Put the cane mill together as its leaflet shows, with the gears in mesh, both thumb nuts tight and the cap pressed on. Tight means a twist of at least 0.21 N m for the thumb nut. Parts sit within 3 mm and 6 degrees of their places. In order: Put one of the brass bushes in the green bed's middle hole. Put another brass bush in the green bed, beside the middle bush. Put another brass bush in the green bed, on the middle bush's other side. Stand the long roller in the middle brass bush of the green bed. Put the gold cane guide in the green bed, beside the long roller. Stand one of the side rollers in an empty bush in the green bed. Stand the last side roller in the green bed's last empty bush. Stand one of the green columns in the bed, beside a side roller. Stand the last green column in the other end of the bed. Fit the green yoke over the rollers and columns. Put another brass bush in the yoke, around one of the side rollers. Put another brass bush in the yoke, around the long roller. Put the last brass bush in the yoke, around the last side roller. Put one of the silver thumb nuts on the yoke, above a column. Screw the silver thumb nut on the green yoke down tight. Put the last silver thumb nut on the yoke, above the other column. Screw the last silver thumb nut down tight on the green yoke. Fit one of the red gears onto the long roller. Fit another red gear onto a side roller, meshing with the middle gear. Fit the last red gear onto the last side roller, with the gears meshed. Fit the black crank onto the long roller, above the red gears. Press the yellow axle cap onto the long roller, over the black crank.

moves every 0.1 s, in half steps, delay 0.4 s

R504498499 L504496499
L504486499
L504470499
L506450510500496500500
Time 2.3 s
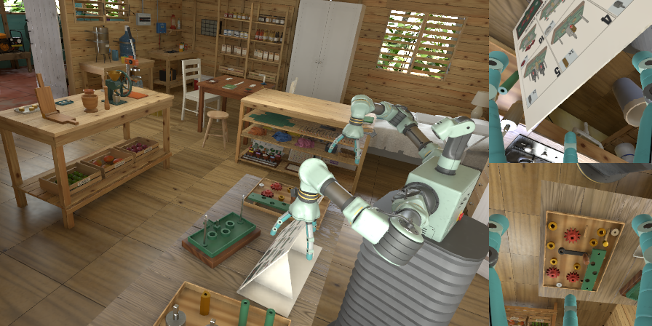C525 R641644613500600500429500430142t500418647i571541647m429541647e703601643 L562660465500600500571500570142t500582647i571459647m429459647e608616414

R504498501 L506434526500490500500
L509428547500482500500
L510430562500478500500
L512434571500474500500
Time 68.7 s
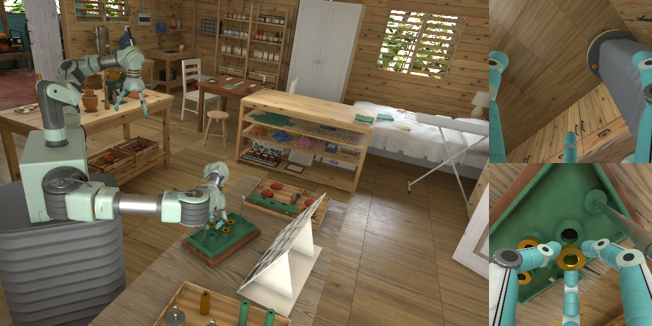C525 R490701528500600499407500536028t500480646i519511646m480512646e477636459 L384622635500600500577500436142t500582647i571459647m429459647e317585627

R502518484
R501518488
R500516492
R501514496
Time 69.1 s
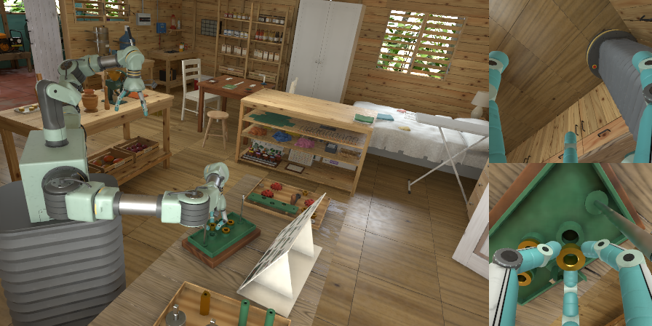C525 R490702528500600499407500536028t500479646i518512646m480512646e477636459 L384622635500600500577500436142t500582647i571459647m429459647e317585627

R500512498
R500508498
Rt499513494i479490489m521489488
hold
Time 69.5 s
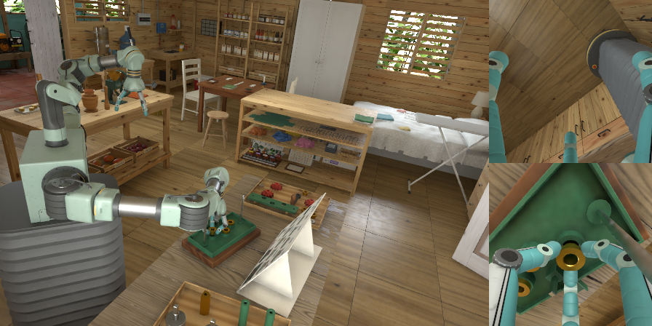C525 R491706526500600500407500536028t500479646i518512646m480512646e477639457 L384622635500600500577500436142t500582647i571459647m429459647e317585627

hold
R498502500
R498504500t499510496i484493492m516492492
R498504500t500503499i494497498m506497498
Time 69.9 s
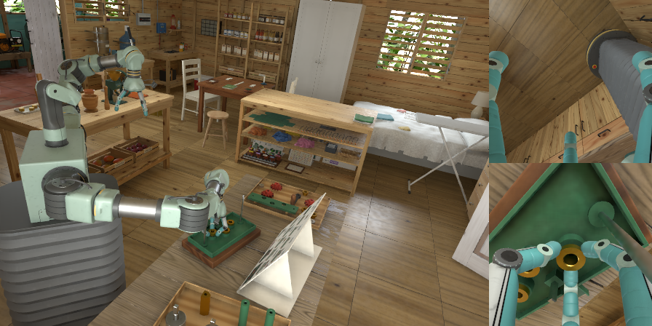C525 R491708526500600499407500536028t500479646i518512646m480512646e477640457 L384622635500600500577500436142t500582647i571459647m429459647e317585627

Rt500499500i500501500m499500500
Rt500498500i501501500m498501500
Rt500497500i502502500m497501500
Rt500497500i503502500m496502500
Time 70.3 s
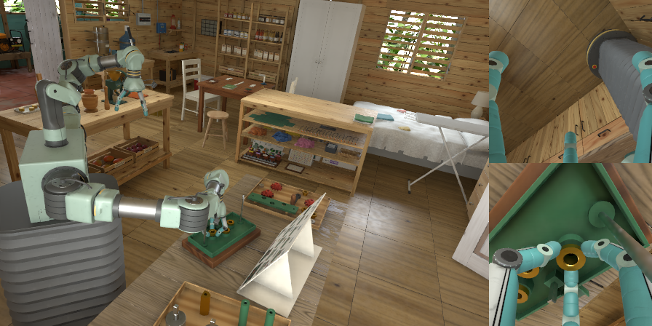C525 R491708526500600499407500536028t500479646i519511646m481512645e477640458 L384622635500600500577500436142t500582647i571459647m429459647e317585627

Rm498501500
Ri502502500
R499498496m501499500
Rt500498500i501501500m500499500
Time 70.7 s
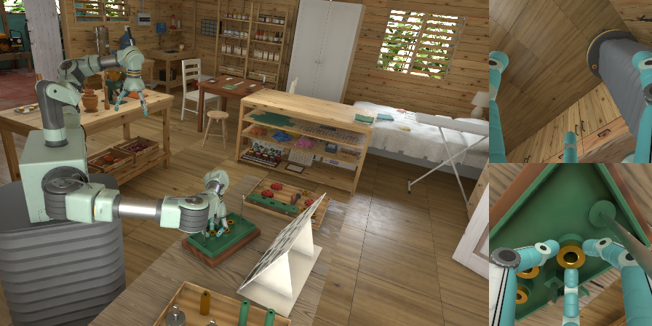C525 R491709526500600499407500536033t500476646i521512647m479513646e477640458 L384622635500600500577500436142t500582647i571459647m429459647e317585627

R499494496i501500500m499500501
R499478496t500498500i501500500
R499452496m499501501
R499418496t500499500m499500500
R499388498
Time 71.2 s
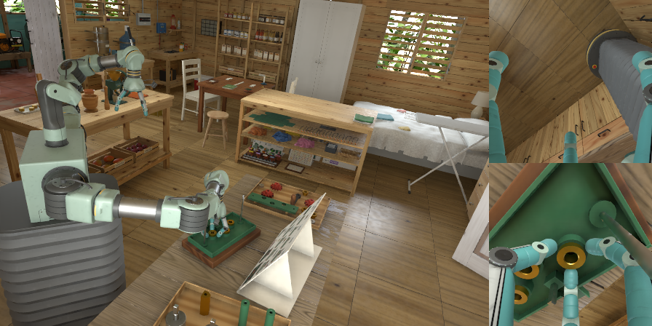C525 R491709526500600500407500536039t500473646i524515647m477514646e477641458 L384622635500600500577500436142t500582647i571459647m429459647e317585627

R499360498
R500348492
R508358457500492500500
R518384416500484500500t500496500i504502500m496502500
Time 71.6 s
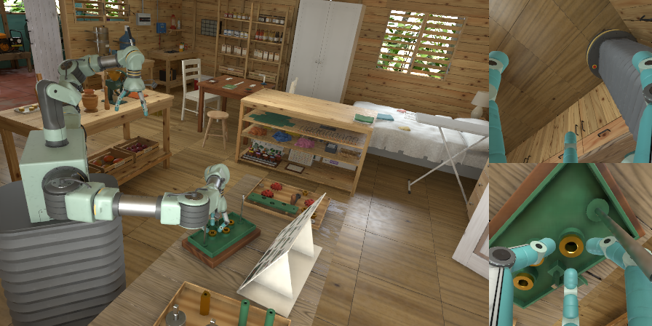C525 R491699526500600500407500536041t500472646i525515647m475514647e477636457 L384622635500600500577500436142t500582647i571459647m429459647e317585627

R528432373500476500500
R533476352500472500500t500496500m497502500
R535508342500470502500t500496500i503502500m497502500
R540518341500470502500t500496500i504502500m497502500
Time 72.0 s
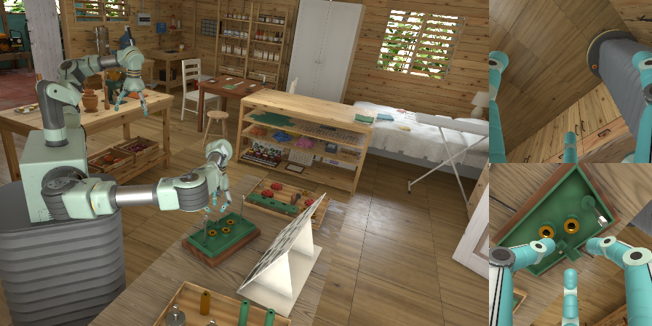C525 R492674522501600500406501534042t500471646i525515647m475514646e476620455 L384622636500600500577500436142t500582647i571459647m429459647e317585627

R540520341500470500500t500496500m496502500
R540520341498470500500t500496500i504502500m496502500
R538524340498470500500t500496500i503502500m497502500
R538524340498468500500t500496500i504502500m497502500
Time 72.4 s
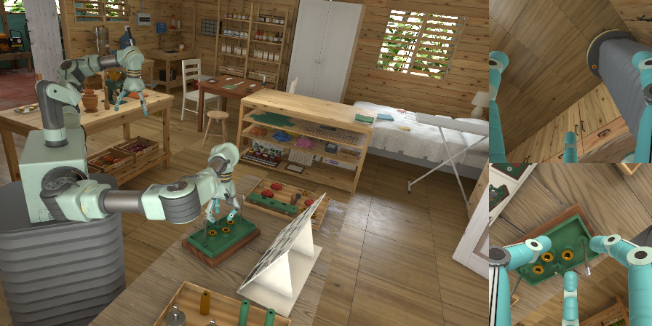C525 R498670496500600500401500517052t500466646i529517647m471517647e472615434 L384622635500600500577500436142t500582647i571459647m429459647e317585627

R536526338500468500500t500497500m497502500
R536524340500468500500t500498500
R534520346500472500500
R532516357498474500500t500496500i503502500m497502500
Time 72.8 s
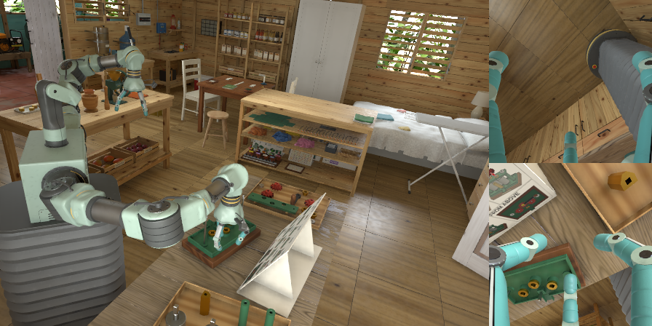C525 R506674468500600500400500498062t500461646i534520647m466519647e465618413 L384622635500600500577500436142t500582647i571459647m429459647e317585627

R523514386498478500500i503502500m497502500
R515510419499484498500
R506504458499490498500
R500500482
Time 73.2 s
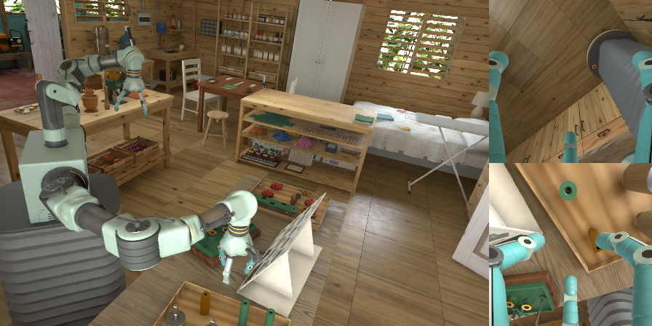C525 R512679440500600501402500480067t500458646i536521647m464521647e456622399 L384622635500600500577500436142t500582647i571459647m429459647e317585627

hold
hold
R498496501
hold
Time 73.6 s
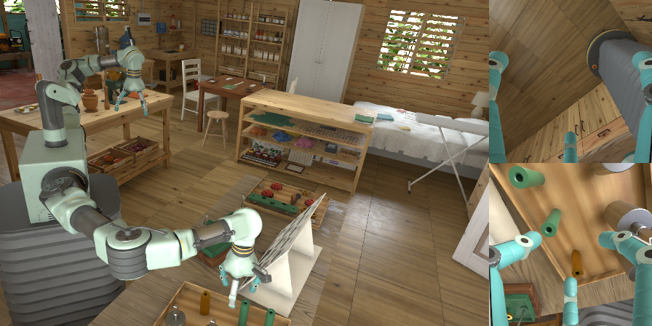C525 R515681426500600500405500470073t500455646i538522647m462522647e452624394 L384622635500600500577500436142t500582647i571459647m429459647e318585627

hold
R498496501
R497496503
hold
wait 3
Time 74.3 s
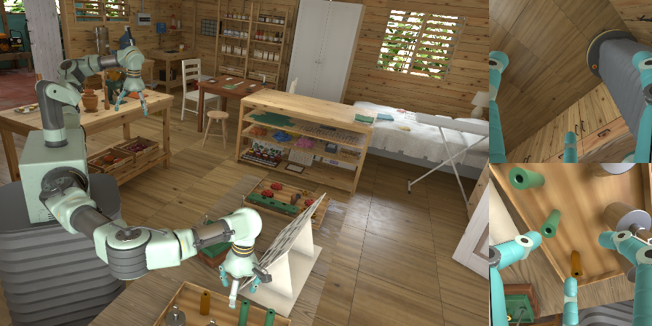C525 R515681426500600500405500470073t500455646i538522647m462522647e452624394 L384622635500600500577500436142t500582647i571459647m429459647e318585627

B504502503
B509504506
B509504506
hold
hold
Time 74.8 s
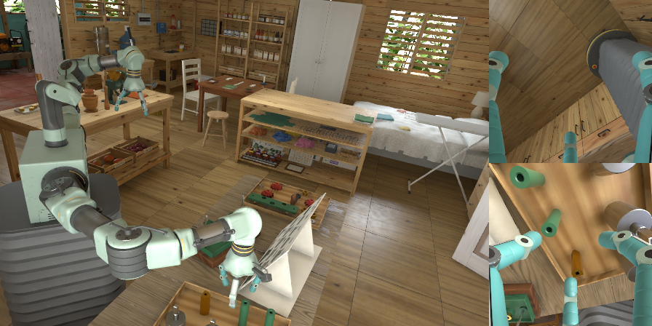C525 R516680427501600500405500470073t500455646i538522647m462522647e453623395 L384622635500600500577500437142t500582647i571459647m429459647e318585628

hold
hold
hold
hold
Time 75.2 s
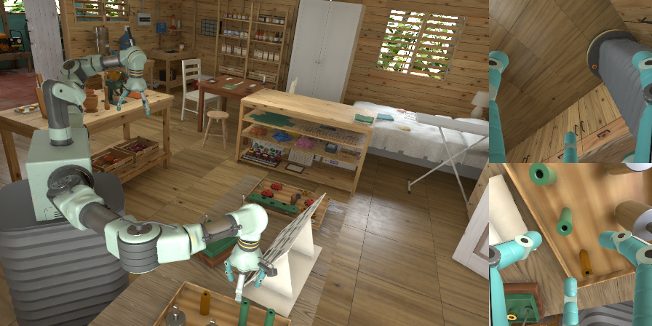C525 R519681432500600499405500469073t500455646i538522647m462522647e456623398 L386623639499600499578500438142t500582647i571459647m429459647e318585629

hold
hold
hold
hold
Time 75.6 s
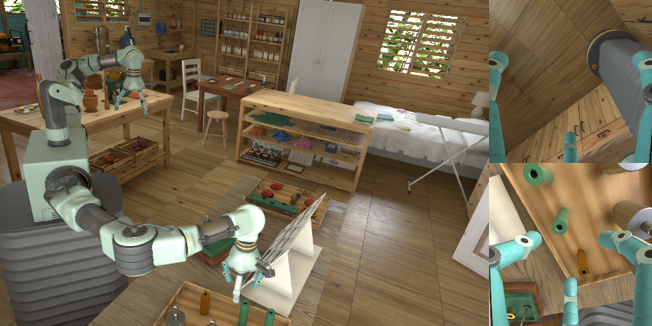C525 R518680430501600500405501469073t500455646i538522647m462522647e455624397 L384622637500600500578500437142t500582647i571459647m429459647e318585629

hold
hold
R501490486500498500500
R507480469500496500500
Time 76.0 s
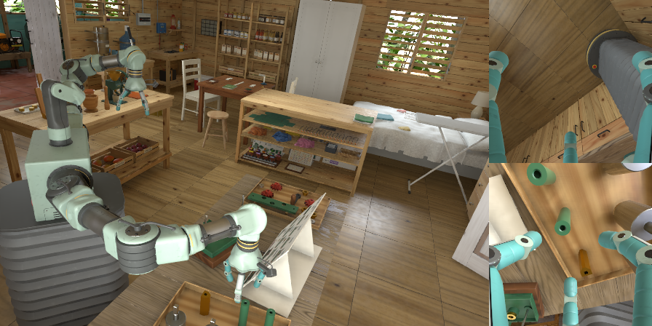C525 R519681431500600500405500469073t500455646i538522647m462522647e456623398 L385622638499600500578500437142t500582647i571459647m429459647e318585629

R512464439500492500500
R518452416500490500500
R521442394500486500500
R523440384500486500500
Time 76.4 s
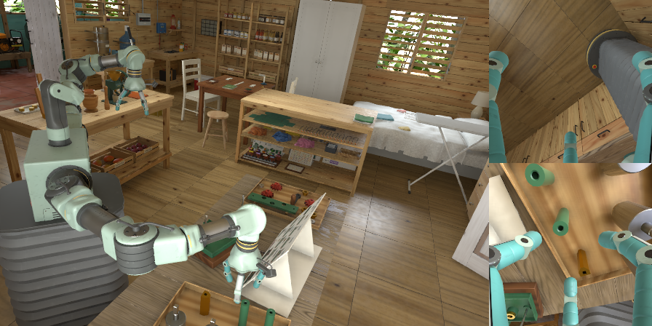C525 R519680429500600500405500468073t500455646i538522647m461522647e455623398 L384622638500600500578500437142t500582647i571459647m429459647e318585629

R525448387498486500500
R523464401498486500500
R516490432
R507512463498494500500
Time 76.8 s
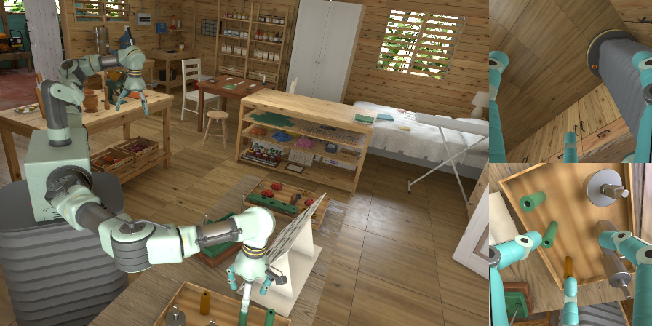C525 R522672414500600500407500462073t500455646i538522647m462522647e454621397 L384622637500600500578500437142t500582647i571459647m429459647e318585629

R501518486
hold
hold
hold
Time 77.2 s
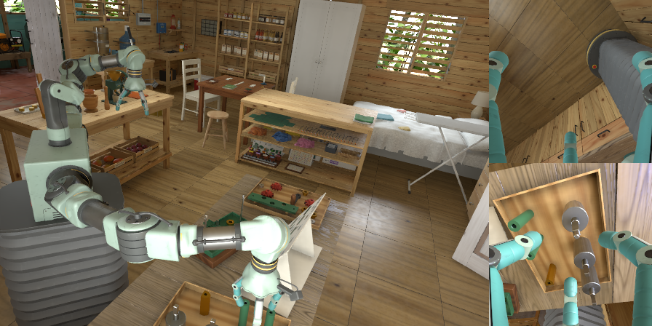C525 R526667397500600500410500455073t500455646i538522647m462522647e456617400 L385622637500600500578500437142t500582647i571459647m429459647e318585629

hold
R496522499
R497550497
R495584497
R494604499
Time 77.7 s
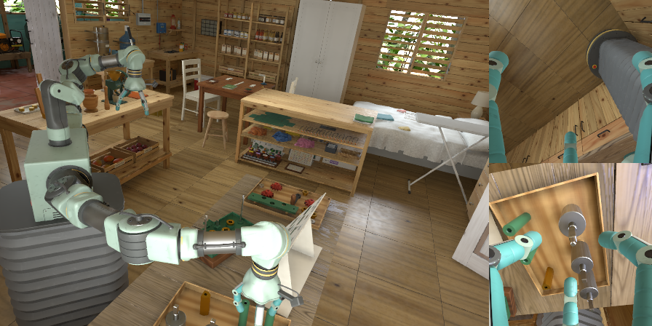C525 R527669396500600500411500455073t500455646i538522647m462522647e457618400 L384622637500600500578500437142t500582647i571459647m429459647e318585629

R495610497
R495600497
R496574499
R496548499
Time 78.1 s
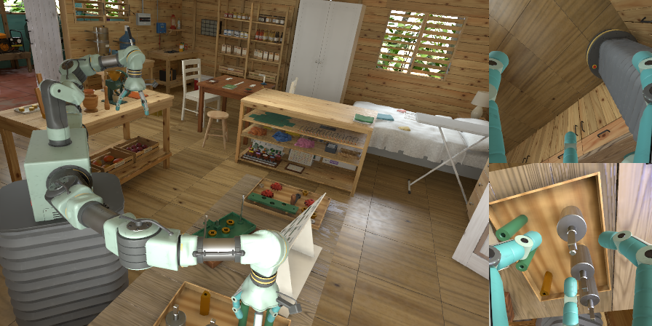C525 R527677396500600499411500455073t500455646i538522647m461522647e456622399 L384622638500600500578500437142t500582647i571459647m429459647e318585629

R498522501
hold
hold
hold
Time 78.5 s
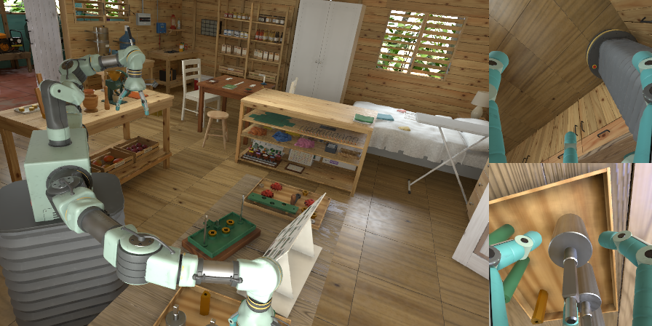C525 R526696395500600499411500455073t500455646i538522647m461522647e456630397 L385622637500600500578500437142t500582647i571459647m429459647e318585629

Rt500505500i496497500m504497500
hold
Rt500505500i496497500m504497500
Rt500505500i495498500m504498500
Rt500505500i495498500m505498500
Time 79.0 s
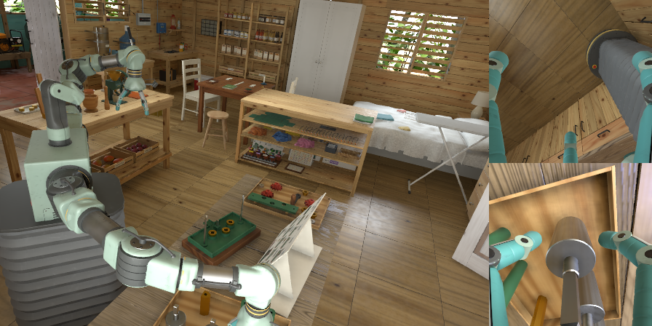C525 R526699396500600500411500455073t500455646i538522647m461522647e456632397 L384622637500600500578500437142t500582647i571459647m429459647e318585629

Rt500505500i495498500m505498500
Rt500505500i495497500m504498500
Rt500505500i495497500m504497500
R496498501t500501500i499499500m501499500
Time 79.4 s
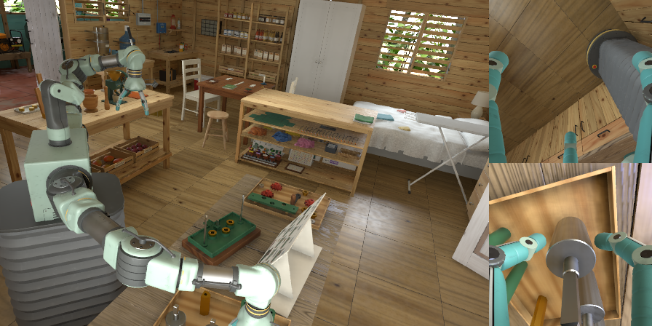C525 R526699396500600500411500455062t500461646i534519647m466519647e456632397 L384622637500600500578500437142t500582647i571459647m429459647e318585629

Rt500512496i484490494m516491494
Rt500524490i470482484m530483485
Rt500532485i460478475m538478476
Ri461478475
hold
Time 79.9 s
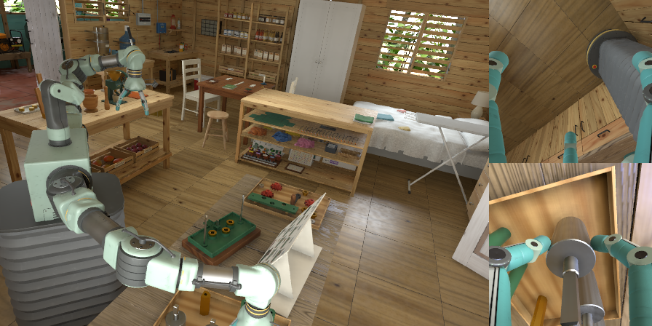C525 R526699396500600499411500455053t500466647i530517647m470517647e456632397 L384622637500600500578500437142t500582647i571459647m429459647e318585629

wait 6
R496486499
R496468499
R493444513
R489418537500502498500
R482394568500504498500
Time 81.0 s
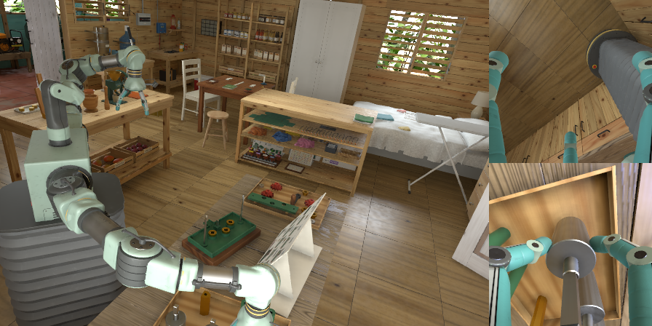C525 R526699396500600500411500455049t500468646i529516646m472516646e456632397 L385622637500600500578500437142t500582647i571459647m429459647e318585629

R479382596500506500500
R478378612500508500500
R478384618500510500500
R477402624500510500500e519452533
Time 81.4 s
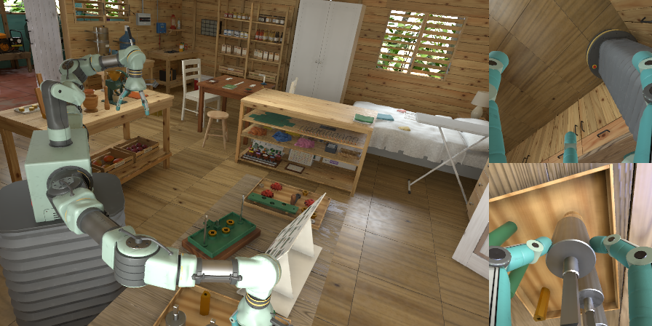C525 R526691398500600500410500455049t500468646i528517646m472516646e454629396 L385622637499600500578500437142t500582647i571459647m429459647e318585629

R474430636500510500500e524460538
R471462647500510502500e530472546
R472484656502512500500e541484555
R473500658502512500500e546492564
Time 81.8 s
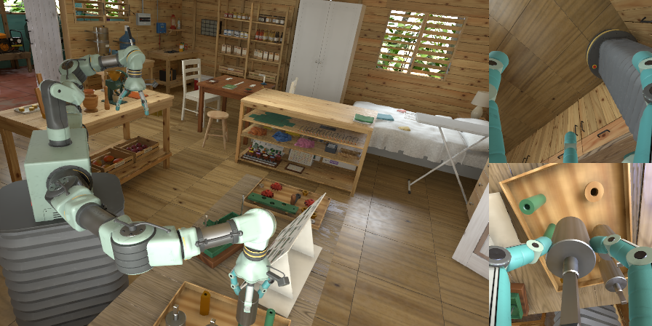C525 R522671418501600500408501460049t500468646i528517646m472516646e454622397 L385622638499600500578500437142t500582647i571459647m429459647e318585629

R473506658502512500500e549500571
R473510658500510500500e551500582
R473512656500512500500e551502590
R474512654500512500500e549502598
